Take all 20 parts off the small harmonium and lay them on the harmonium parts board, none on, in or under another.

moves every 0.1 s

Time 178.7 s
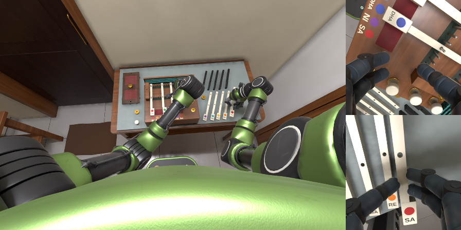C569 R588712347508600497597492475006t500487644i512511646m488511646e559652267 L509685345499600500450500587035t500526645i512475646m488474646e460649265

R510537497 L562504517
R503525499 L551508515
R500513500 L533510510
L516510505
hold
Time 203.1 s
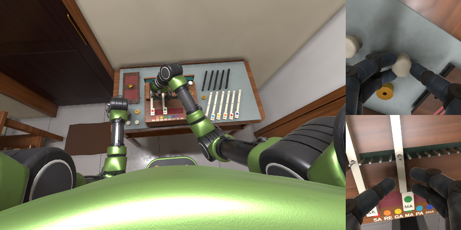C569 R483690349509600501599491508019t500481646i512517646m488517646e538649276 L426718339500600500450500587014t500516645i512484646m488485645e442654238

hold
R501500499500500500500
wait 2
Lt500487495m500510496
Lt500485494i500513495m500512495
Lt500483493i500515494m500513495
R501500499 Lt500482492m500514494
Lt500484493i500514494m500512495
Lt500483493i500516494m500514495
Lt500488496i500511496m500509497
R501499499 Lm500510497
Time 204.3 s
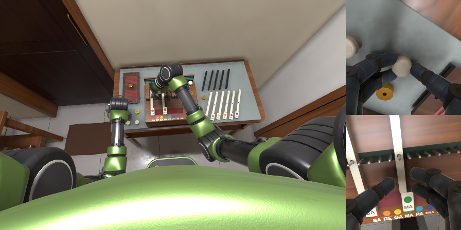C569 R483691349509600501599491508019t500481646i512517646m488517646e538650276 L426718340500600500450500587014t500516645i512484646m488485645e442654238

Lt500485494i500513495m500511496
Lt500483493i500515494m500513495
R501507499 Lt500491497i500507498m500507498
R501520499 Lt500501500i500500501m500499500
R501527499 Lt500502500i500498500m500498500
R501526498 L500499499t500503500i500497500m500497500
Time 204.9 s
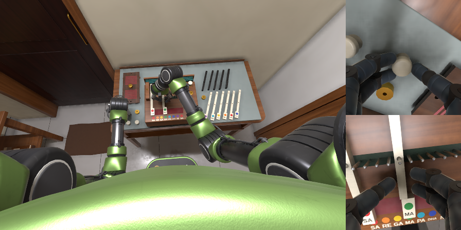C569 R483696349509600501599491508019t500481646i512517646m488517646e538650276 L426718340500600500450500587018t500518645i512482646m488484646e442654239

R500517499 L500496498t500503500i500496500m500496500
R500510498 L501489498t500508500i500492500m500492500
R500505498 L500478498m500492500
L500466499i500496500m500494501
L499466499
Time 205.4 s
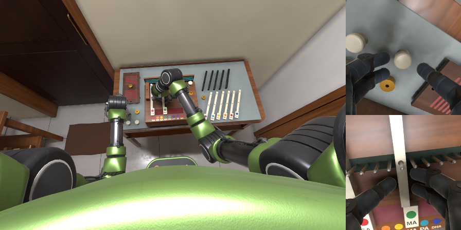C569 R483699349509600501599491508018t500482645i512517646m488517646e538650275 L425712339500600501450500587034t500526645i512475646m488475646e442654238

L500475499i500499501
L500487499
hold
Rt500498501
hold
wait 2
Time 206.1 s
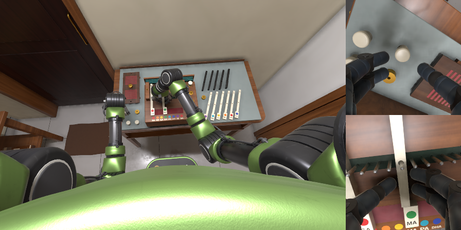C569 R483699349508600501599491508018t500482645i512517646m488517646e538650275 L425707339500600500450500587035t500527645i512474647m488474647e442654238

hold
L502499499
Rt500497501
hold
hold
L500500500
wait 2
R500503498t500502501i500497500m500496500
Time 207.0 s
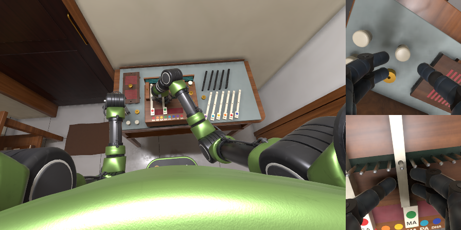C569 R483699349508600501599491508018t500482645i512517646m488517646e538650275 L425707339500600500450500587035t500527645i512474647m488474647e442654238

Rt500504500i500496500m500495500 L501499499
Rt500504500
Rt500505500i500496500m500495500
Ri500499500
Rt500504498i500497499m500496498
Rt500514493i500488495m500488494
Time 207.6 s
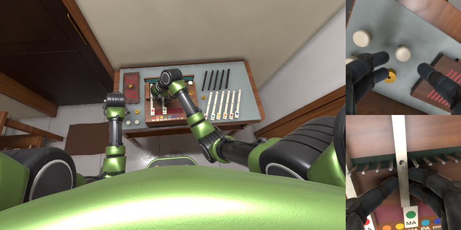C569 R482699349508600501599492508010t500486645i512514647m488513647e538650275 L426707339500600500450500587035t500527645i512474647m488474647e442654238

Rt500524486i500481491m500480490
R501499498503500500500t500525486i500480491m500479490
R500496498505500500500
R500490498506500500500i500480491m500479490
R500483499505500500500
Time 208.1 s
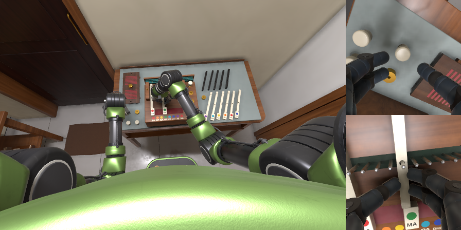C569 R483699349509600505599491508006t500489643i512512646m488512646e539650273 L426707339500600500450500587035t500527645i512474647m488474647e442654238

R501476499
R501471500500500500500
R500471499497500500500
R500474499495500500500
R500482499
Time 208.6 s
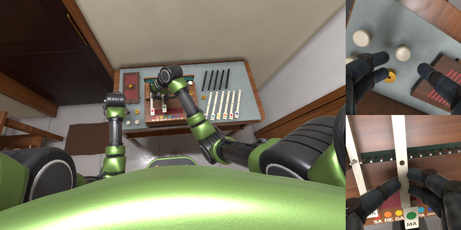C569 R482689349508600505599491508006t500489643i512512646m488512646e538650274 L426707339500600500450500587035t500527645i512474647m488474647e442654238

hold
hold
hold
hold
hold
R513498499500501500500t500522488m500480490 L501487499
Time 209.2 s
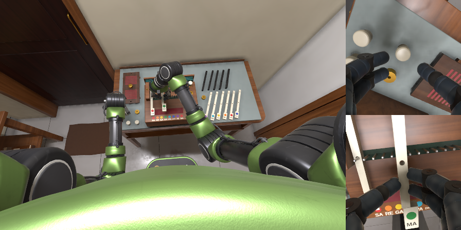C569 R482687349509600503599491508006t500489643i512512646m488512646e538650276 L426707339500600500450500587035t500527645i512474647m488474647e442654238

R527496500500502500500t500520489i500482491m500481491 L505474500
R545495502500504500500t500519490i500483492m500482492 L516460504
R559494503500506500500t500518491i500484493m500483493 L530454508
R569496504499507500500 L545454512
R575497504499507500500t500517492m500484493 L555459514
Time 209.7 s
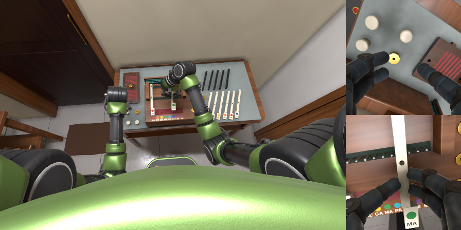C569 R498686350508600502600492503006t500489644i512512646m488512646e543651272 L433694342500600501450499587035t500527645i512474647m488474647e442654241

R577498503499507499500i500485493 L562468518
R578498501500507499500 L566476521
R576498501500507499500 L568486524
R573498501500507499500 L569493526
R572498501500507499500 L569497526
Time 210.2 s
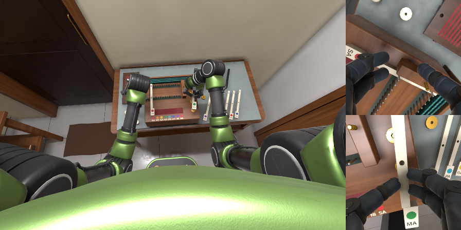C569 R528685351508600501599492493006t500488644i512512646m488512646e550652267 L457685350500600500450499587035t500527645i512474647m488474647e445653254

R573500500499507499500 L568498526
R572505499499507499500 L568498527
R571510499500507499500 L568498528
R570516500500506499500t500516493 L568498529
R569520501500505499500 L568498529
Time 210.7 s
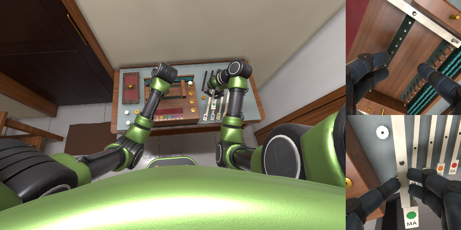C569 R555687352508600499598492484006t500488644i512512646m488512646e554653267 L483685361499600500450500587035t500527645i512474647m488474647e455649270

R569525501 L568500529
R568529501500503499500 L569501529
R568532501500503499500 L569503529
R567534499500503499500 L566504528
R567533498500503499500 L559506524
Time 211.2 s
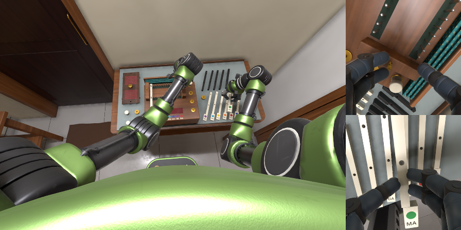C569 R582699353508600499598491480006t500488644i512512645m488511646e560651271 L509686373499600500450500587035t500527645i512474647m488474647e470638286

R566532496500503500500 L548507519
R565532497500503499500 L532508511
R560535498500503499500 L517507506
R544539498 L506505501
R527540498 L501503500
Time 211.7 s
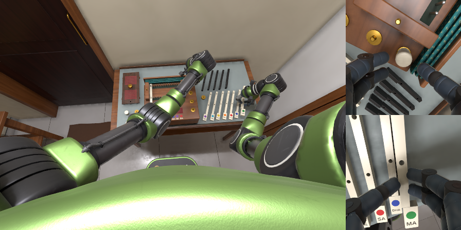C569 R605713352508600498597491476006t500488644i512512645m488511646e569648278 L522689378499600500450500587035t500527645i512474647m488474647e479629293

R513532498
R505521498
R501510499
hold
hold
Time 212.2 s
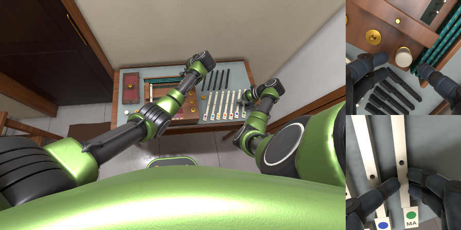C569 R609721352509600498597491476006t500488644i512512645m488511646e572647280 L522690378500600500450500587035t500527645i512474647m488474647e479629293

hold
hold
hold
L499499499
L498499499
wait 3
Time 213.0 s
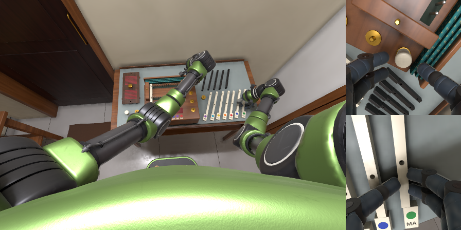C569 R609721352509600498597491476006t500488644i512512645m488511646e572647280 L522690378500600500450500587035t500527645i512474647m488474647e479629294

hold
Rt500508497i500492497m500492497 L500506500
Rt500501500i500499500m500499500 L501512500
Rt500498500i500501500m500501500 L501516500
R499499499t500497500i500502500m500502500 L500516500
R499494499t500497500i500502499m500502499 L500512500
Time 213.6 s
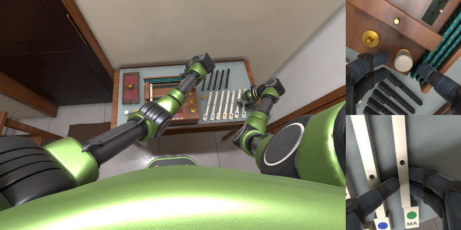C569 R609721352509600498597491476009t500487643i512514646m488514647e572647280 L523694379500600500450500587035t500527645i512474647m488474647e480628294

R498485499 L499508500
R495469498 L499504499
R491456496t500498501i500501501m500502501
R484453496t500498501i500502501m500502501
R479459496t500497501
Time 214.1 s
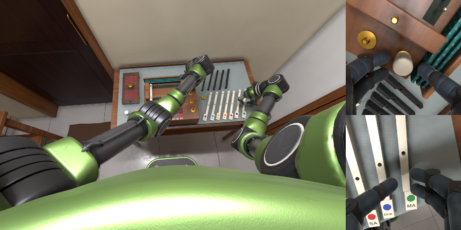C569 R607710352509600498597491476015t500484644i512516646m488516646e569648277 L523696379500600500450500587035t500527645i512474647m488474647e480627294

R482473496t500498501m500501500
Rm500501500
R495494498
hold
hold
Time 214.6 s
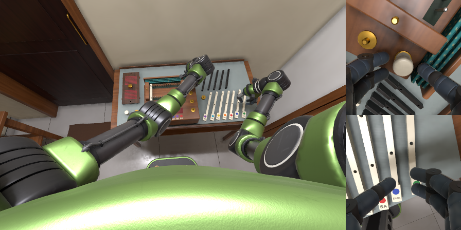C569 R603704351509600498597491476018t500482645i512517646m488517647e567649275 L523696379500600500450500587035t500527645i512474647m488474647e480627294

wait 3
R498499499
L498499498
R498499499
R498499499
hold
hold
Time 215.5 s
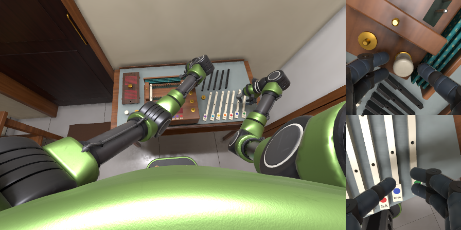C569 R603704351509600498597491476018t500482645i512517646m488517647e567649275 L522696378500600500450500587035t500527645i512474647m488474647e480628294

hold
Lt500497500i500505500m500504500
Lt500489500i500513500m500512500
Lt500489500i500513500m500512500
Lt500495500i500502499m500504500
Lt500496498i500503498m500502498
